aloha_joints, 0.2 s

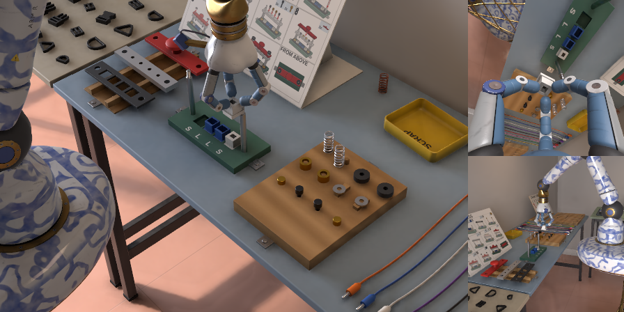R joints 9 19 0 112 -1 48 -7, 468 -64 161, 1 -1 -100, 100 -2 1, 22, tips 0 -19 132, 16 9 132, -17 9 132. Torso joints 534. Base. Camera -204 -871 988, 47 57 -67, 74 -67 -5
[0.155, 0.335, 0.004, 1.960, -0.009, 0.840, -0.130, 0.15, 0.000, -0.019, 0.132, 0.016, 0.009, 0.132, -0.017, 0.009, 0.132, 0.534, 0.000, 0.000, 0.000]

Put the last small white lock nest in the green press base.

[0.053, 0.351, 0.032, 1.921, -0.015, 0.865, 0.001, 0.05, 0.000, -0.015, 0.129, 0.009, 0.006, 0.128, -0.009, 0.005, 0.128, 0.534, 0.000, 0.000, 0.000]
